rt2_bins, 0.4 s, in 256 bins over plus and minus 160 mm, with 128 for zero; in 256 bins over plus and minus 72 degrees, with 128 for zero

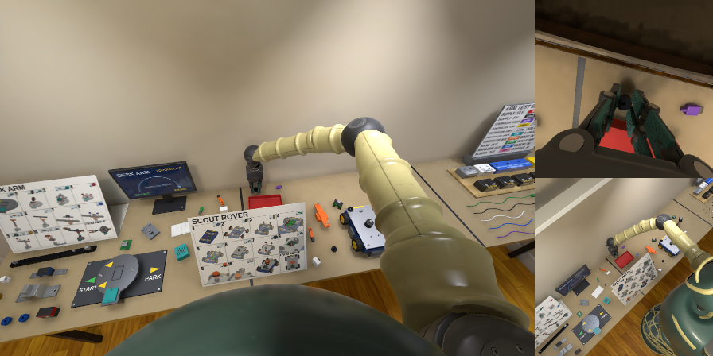R 848 -80 807, 0 0 -100, -5 -100 0, 21. Base. Camera 129 -15 1670, 66 -12 -74, -18 -98 0

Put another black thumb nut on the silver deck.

0 128 128 137 128 128 128 255 128 128 128
